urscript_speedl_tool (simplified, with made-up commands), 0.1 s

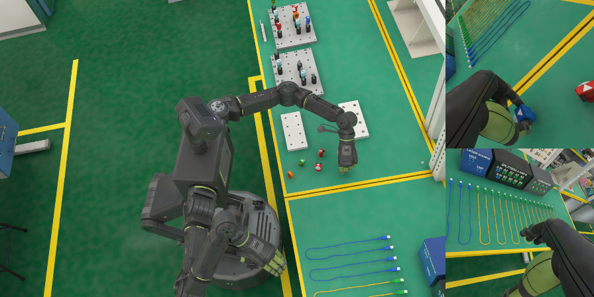R -126 1419 493, 0 100 0, 88 0 -48, 96, tips 15 -12 123, 21 106 124, 4 106 125, -13 107 122, -28 104 102. L 186 1711 955, 0 100 0, 9 0 100, 9, tips 15 -29 124, 15 -63 125, 6 -44 67, -9 -40 59, -21 -39 53. Camera 1750, -16 83 54, 98 19 0

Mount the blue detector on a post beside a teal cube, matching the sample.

right: speedl(in_tool([0.000, 0.000, 0.000, 0.00, 0.00, 0.00]), a=5)
right: rq_move(0)
right: set_thumb([0.000, 0.000, 0.000])
right: set_index([0.000, 0.000, 0.000])
right: set_middle([0.000, 0.000, 0.000])
right: set_ring([0.000, 0.000, 0.000])
right: set_little([0.000, 0.000, 0.000])
left: speedl(in_tool([0.024, 0.154, -0.076, -0.01, 0.02, -1.01]), a=5)
left: rq_move(255)
left: set_thumb([0.000, 0.000, 0.000])
left: set_index([0.000, 0.000, 0.000])
left: set_middle([0.000, 0.000, -0.014])
left: set_ring([-0.009, -0.009, -0.005])
left: set_little([0.000, 0.000, 0.000])
